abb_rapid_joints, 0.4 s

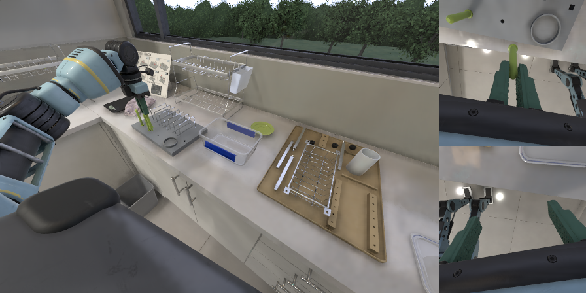R joints 125 79 -74 123 108 -111 36, 354 -381 1107, 0 0 -100, 20 -98 0, 90. L joints 110 63 -69 64 81 -106 -14, 526 568 1041, 0 0 -100, -24 -97 0, 11. Torso joints 437. Base. Head 26 43. Camera 171 37 1354, 65 33 -68, 45 -90 0
T_ROB_R: MoveAbsJ [124.6,79.1,-74.5,123.4,107.6,-110.7,36.2], vmax, fine, tool0;
T_ROB_R: g_MoveTo 89.5;
T_ROB_L: MoveAbsJ [109.6,63.1,-68.6,64.3,80.5,-105.9,-14.2], vmax, fine, tool0;
T_ROB_L: g_MoveTo 10.7;
Set_torso [437.2];
Set_base [0.0,0.0,0.0];
Set_head [26.5,43.1];

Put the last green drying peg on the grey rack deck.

T_ROB_R: MoveAbsJ [124.7,79.2,-74.5,123.5,107.7,-110.8,36.2], vmax, fine, tool0;
T_ROB_L: MoveAbsJ [107.0,56.3,-69.7,49.1,76.8,-99.1,-24.7], vmax, fine, tool0;
T_ROB_L: g_MoveTo 0.0;
Set_base [0.2,-0.1,0.0];
